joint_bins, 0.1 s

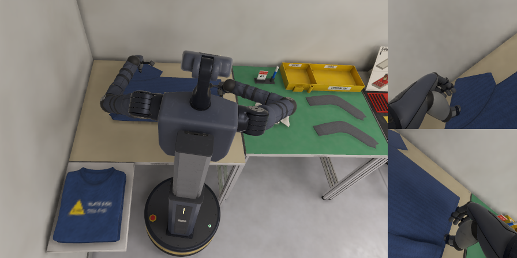R joints 58 42 -84 110 28 -69 70, 521 -124 84, -1 -1 -100, 99 12 -2, 30, tips 15 25 125, 21 69 125, 4 70 125, -13 70 122, -28 72 109. L joints 31 41 -27 78 31 -49 24, 660 393 83, 17 2 -98, -98 -12 -18, 30, tips 15 -24 124, 21 -69 125, 4 -70 125, -13 -70 122, -28 -72 109. Torso joints 780. Base. Camera -618 18 1338, 57 -1 -82, 11 -99 9

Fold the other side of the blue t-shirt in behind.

128 126 128 127 128 127 127 79 128 128 128 128 128 128 128 128 128 128 128 128 128 128 128 126 130 129 129 130 129 128 81 128 128 128 128 128 128 128 128 128 128 128 128 128 128 128 128 128 128 127
